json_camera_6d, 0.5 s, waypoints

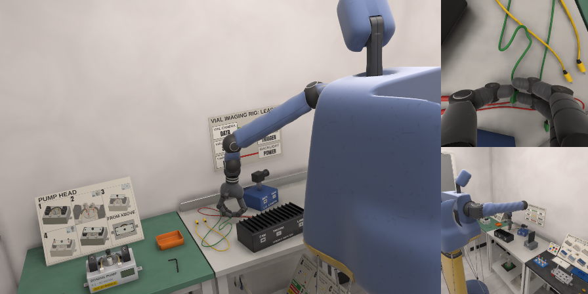R 52 326 1768, -1 94 34, -91 -14 38, 0, tips 0 -12 157, 15 5 160, -15 15 162. Base. Camera 860, -11 -95 -29
{"arm": {"position": [0.052, 0.326, 1.768], "rotation": [-0.409, 0.307, -0.859, -0.913, -0.143, 0.383], "gripper": 0.000, "thumb": [0.000, -0.012, 0.157], "index": [0.015, 0.005, 0.160], "middle": [-0.015, 0.015, 0.162]}, "base": [0.000, 0.000, 0.000]}

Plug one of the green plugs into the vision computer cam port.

{"arm": {"position": [-0.007, 0.334, 1.700], "rotation": [-0.487, 0.321, -0.812, -0.857, -0.355, 0.373], "gripper": 0.000, "thumb": [0.000, -0.004, 0.153], "index": [0.015, -0.003, 0.155], "middle": [-0.015, 0.004, 0.156]}, "base": [0.000, 0.000, 0.000]}
